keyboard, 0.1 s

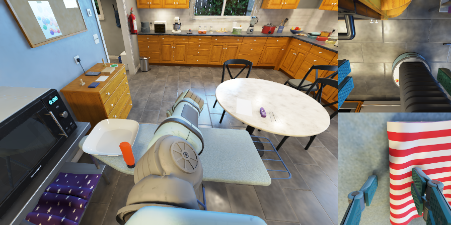R 52 688 550, 12 99 -7, 90 -8 43, 52. L -547 461 -253, 0 100 0, 8 0 100, 120. Camera 1592, 0 62 78, 100 0 0

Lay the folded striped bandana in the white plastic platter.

R> d2 r1 w1 x16
